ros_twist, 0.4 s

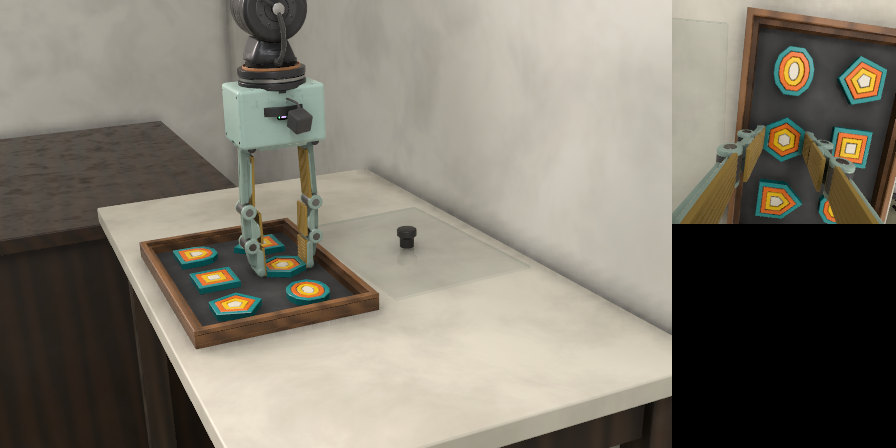R 1001 -74 34, 0 0 -100, -100 1 0, 57. Camera 647 -1132 459, 36 87 -33, 92 -39 -3

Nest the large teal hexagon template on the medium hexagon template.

twist: {linear: {x: 0.000, y: 0.000, z: -0.006}, angular: {x: 0.00, y: 0.00, z: 0.00}}
gripper: {position: 0.047}
